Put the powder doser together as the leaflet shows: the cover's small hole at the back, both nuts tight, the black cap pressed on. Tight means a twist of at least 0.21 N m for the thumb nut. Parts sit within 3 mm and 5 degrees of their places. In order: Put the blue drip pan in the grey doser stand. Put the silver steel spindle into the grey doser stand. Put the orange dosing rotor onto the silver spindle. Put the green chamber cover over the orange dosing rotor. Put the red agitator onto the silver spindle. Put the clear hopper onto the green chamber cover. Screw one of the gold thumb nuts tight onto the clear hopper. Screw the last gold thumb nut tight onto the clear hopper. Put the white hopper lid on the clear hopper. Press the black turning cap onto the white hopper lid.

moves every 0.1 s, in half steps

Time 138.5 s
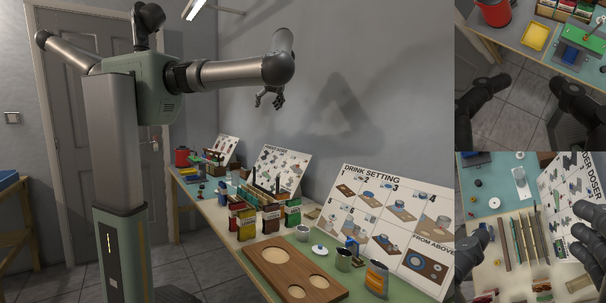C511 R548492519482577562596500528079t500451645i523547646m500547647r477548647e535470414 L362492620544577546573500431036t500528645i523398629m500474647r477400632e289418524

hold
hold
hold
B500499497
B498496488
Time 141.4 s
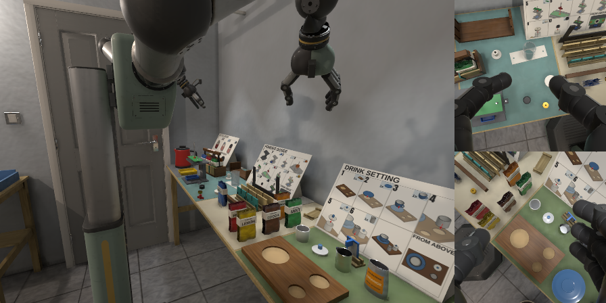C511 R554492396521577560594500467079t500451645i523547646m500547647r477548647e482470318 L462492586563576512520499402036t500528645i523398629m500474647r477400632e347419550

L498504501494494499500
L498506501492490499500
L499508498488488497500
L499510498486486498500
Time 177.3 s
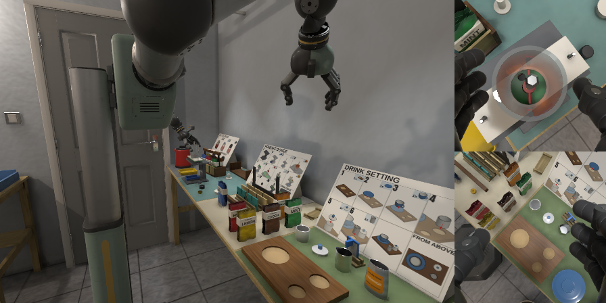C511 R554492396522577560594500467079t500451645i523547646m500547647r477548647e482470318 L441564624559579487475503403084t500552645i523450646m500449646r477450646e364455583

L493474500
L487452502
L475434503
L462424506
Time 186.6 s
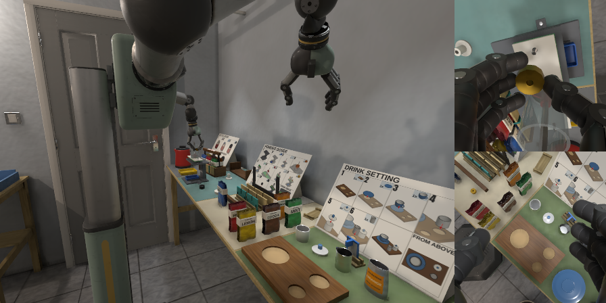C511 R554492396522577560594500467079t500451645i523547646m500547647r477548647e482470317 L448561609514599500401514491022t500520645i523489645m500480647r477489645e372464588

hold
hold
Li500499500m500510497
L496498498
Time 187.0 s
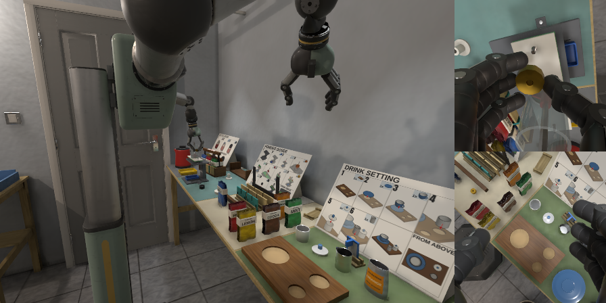C511 R554492396522577560594500467079t500451645i523547646m500547647r477548647e482470317 L448562610514599501401514491022t500521645i523489645m500480647r477489645e372465588

Lt500495499r500499500
L500508497500500503500
L504524492499500508500m500511496
L507534490498500514500t500494498
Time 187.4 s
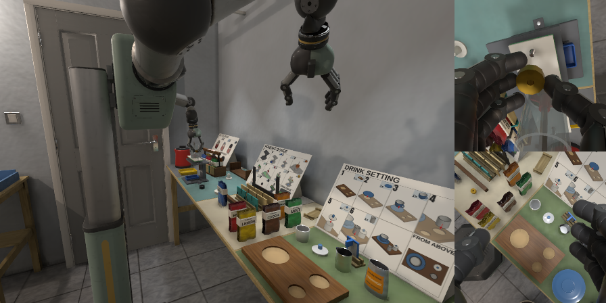C511 R553492396522577560594500467079t500451645i523547646m500547647r477548647e482470318 L448564609511599500401511491023t500521646i523488646m500481647r477488645e374470588

L507536490498500514500
L504530492498500511500e532552503
L499520496e520520503
L499512498501500502500t500493498r500501500e508508501
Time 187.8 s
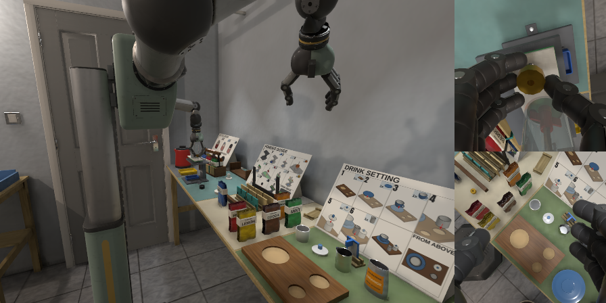C511 R554492396521577560594500467079t500451645i523547646m500547647r477548647e482470317 L450571608504600499400503491022t500521645i523488646m500481647r477488645e380481589

L498512497i500501500
L499508498t500492498
hold
Lt500493498m500509497
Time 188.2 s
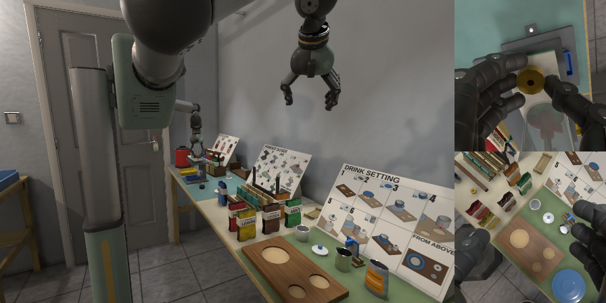C511 R553492396522577560594500467079t500451645i523547646m500547647r477548647e482470317 L450573608503600499400503491022t500521646i523488646m500481647r477489645e380482589

hold
Lt500495498i500499500m500508497r500499500
Lm500508498
hold
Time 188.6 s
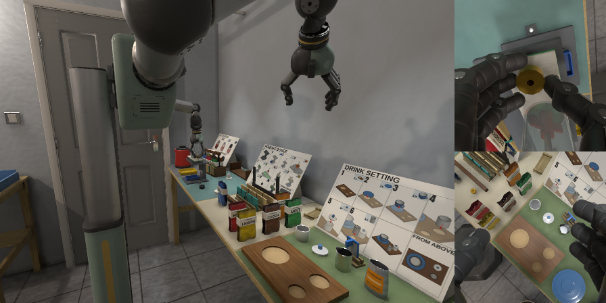C511 R554492396522577560594500467079t500451645i523547646m500547647r477548647e482470317 L450573608503600499400503491023t500521645i523488646m500481647r477489645e380482589

L498498497t500494498m500510497
Lt500493498i500501500m500511497r500501500
Lt500492498
hold
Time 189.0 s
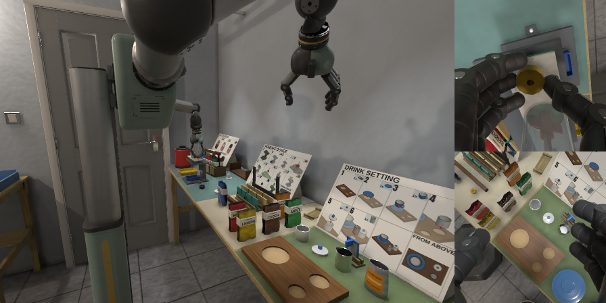C511 R554492396522577560594500467079t500451645i523547646m500547647r477548647e482470317 L450573607503600499400503491022t500521645i523488646m500481647r477489645e380482589

hold
L496502498t500494498i500499500m500509497r500499500
L497506500t500496498
L497508500i500498500m500508497
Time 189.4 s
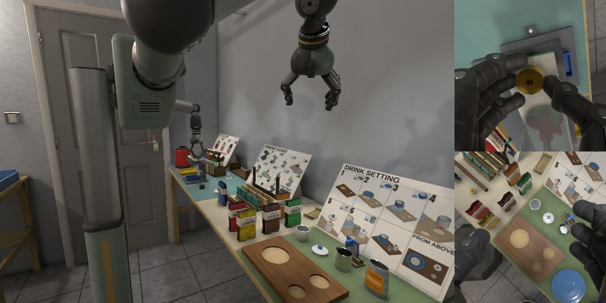C511 R554492396522577560594500467079t500451645i523547646m500547647r477548647e482470317 L450574607503600499400503491023t500521645i523488646m500480648r477489645e380483589

L499508498t500496499r500499501
Lt500494498i500501500m500510497
Lt500490497i500502499m500512496r500502499
Li500503499
hold
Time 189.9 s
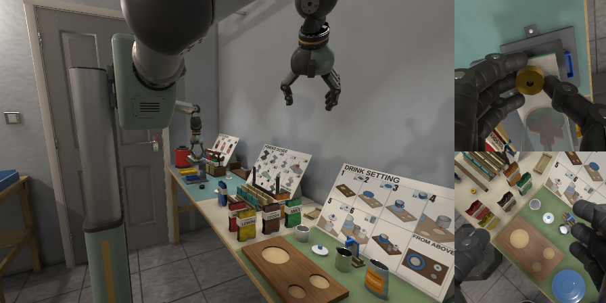C511 R554492396522577560594500467079t500451645i523547646m500547647r477548647e482470317 L450575607503600499400503491022t500520645i523489645m500481647r477489645e380483589

Lt500493498i500501500m500509497r500501500
L496502498502500499500t500498499i500499500m500503499r500499500
L498502497503500498500t500501500m500500501
L510500500i500498500m500499500r500498500
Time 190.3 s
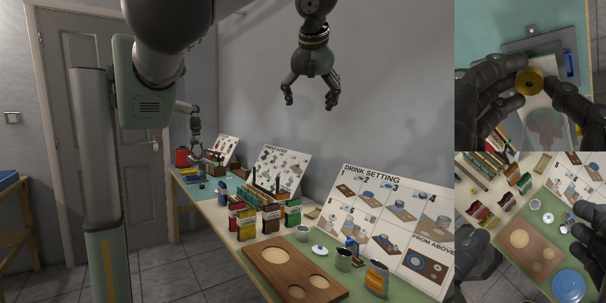C511 R554492396522577560594500467079t500451645i523547646m500547647r477548647e482470317 L450575607504600501400504491025t500521645i523489645m500479648r477489645e379482589

L521500505t500501500i500498500
L515498521t500501500i500497501r500498501
L499500533t500500499i500496500m500497499r500496500
L475502526t500499499i500496501m500497500r500496501
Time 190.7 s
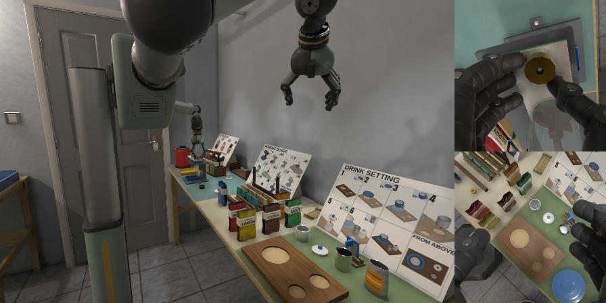C511 R554492396522577560594500467079t500451645i523547646m500547647r477548647e482470318 L451575611504600500401504491029t500526646i523486645m500479647r477487645e382485589

L454500509i500495500m500498500r500495500
L453498487t500499500i500496500r500495501
L462500469
L476502451i500511498
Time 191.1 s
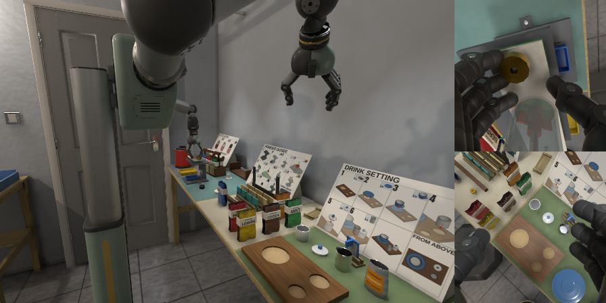C511 R554492396522577560594500467079t500451645i523547646m500547647r477548647e482470317 L445575609506600501401506490038t500525645i523468648m500469648r477481646e376477589

L486504441i500516497
L495502436i500514497m500514498r500499500
L507502442i500503499m500519497
L522502452i500499500m500522496
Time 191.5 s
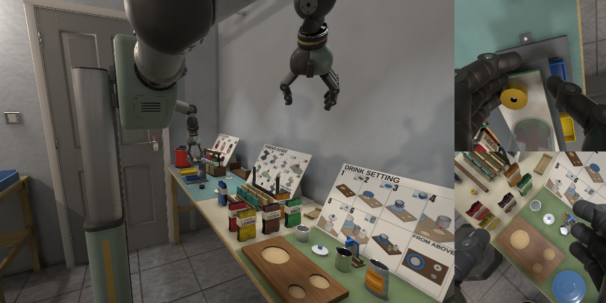C511 R554492398521577560594500467079t500451645i523547646m500547647r477548647e482470318 L447576602506600501401506489036t500524645i523483645m500471648r477468648e375476589

L529496486i500497501m500513497r500515497
L533494518m500501500r500515496
L525498531m500495501
L511502539i500498501r500499500
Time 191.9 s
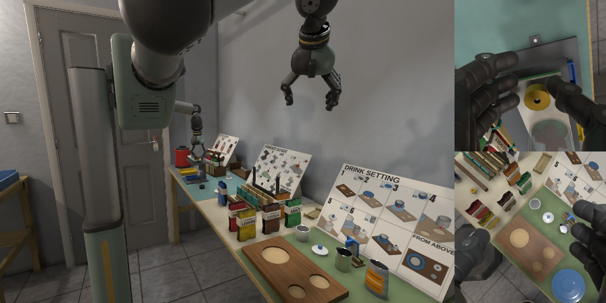C511 R553492395522577561594500467079t500451645i523547646m500547647r477548647e482470317 L452575602504600501401504491026t500524645i523480646m500481646r477483645e381485589

L500502540r500495502
L493498545e505490504
L489498543t500494499e500484503
L472498526t500493498
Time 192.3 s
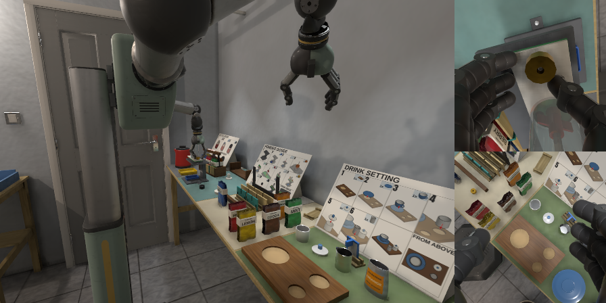C511 R554492396522577560594500467079t500451645i523547646m500547647r477548647e482470318 L451575612505600500401505491030t500525645i523479646m500478646r477479647e382484589

L455502506t500497499i500499500
L457500485r500499500
L465500466t500501500
L478502449i500510498
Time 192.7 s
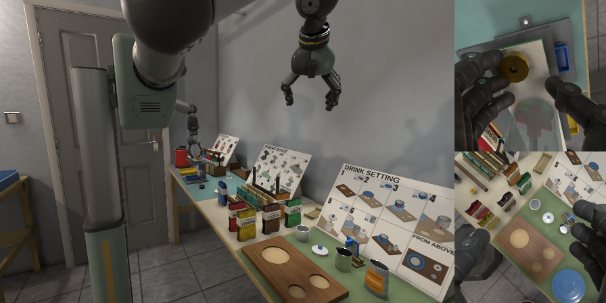C511 R554492396522577560594500467079t500451645i523547646m500547647r477548647e482470317 L445575609506600502401506490037t500524645i523467648m500469648r477478647e376476589

L488504440i500515497m500504499
L495502436i500513497m500514498
L506500444i500503499m500519497
L520500460497504502500i500498501m500519497r500510498
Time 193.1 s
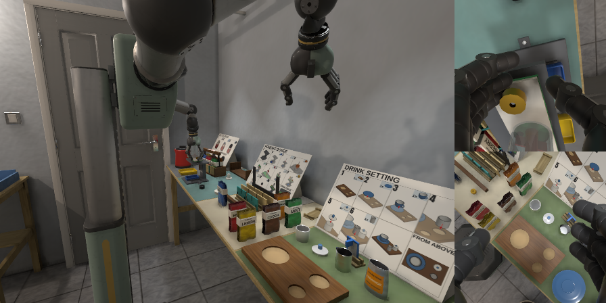C511 R554492397521577560594500467079t500451645i523547646m500547647r477548647e482470317 L447576599505600501401505491029t500524645i523481645m500478646r477467648e376475589

L532498499m500506499r500516497
L533496525m500499500r500513497
L525500534m500496501r500506499
L512502536r500499500
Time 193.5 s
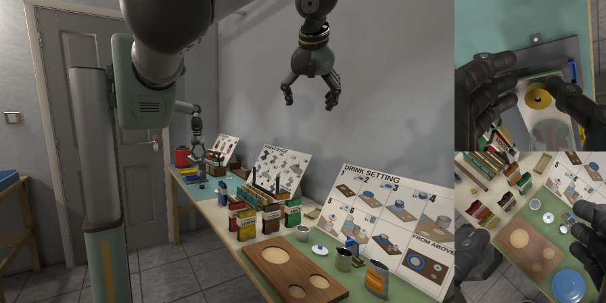C511 R554492396521577560594500467079t500451645i523547646m500547647r477548647e482470317 L453576604504600500400504491029t500525645i523478647m500479646r477481646e381484589

L499500536r500497501
L495496544t500497500m500499500r500497501
L489498543t500494499
L473500527t500493499
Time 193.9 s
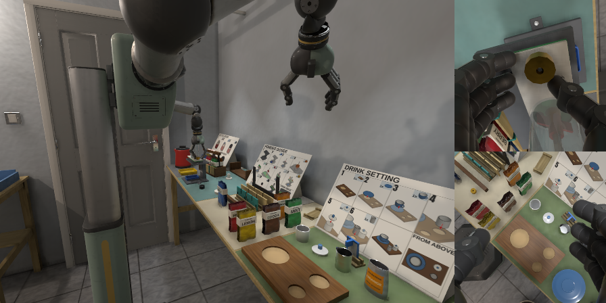C511 R554492396522577560594500467079t500451645i523547646m500547647r477548647e482470317 L451576612504600500400504491030t500525645i523478647m500478647r477478647e382484589

L453502507t500497499
L455500483t500499500
L467498465t500501500
L479500451i500511498
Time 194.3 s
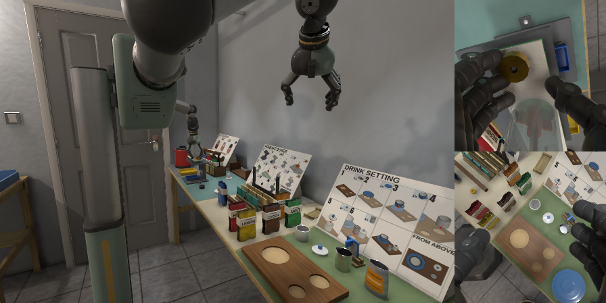C511 R554492396522577560594500467079t500451645i523547646m500547647r477548647e482470317 L445575609506600502401506491037t500524645i523467649m500469648r477478647e376476589

L488504440i500515497
L495502436i500513497m500514498
L504500442i500503499m500519497
L520502460i500498500m500519496r500509498
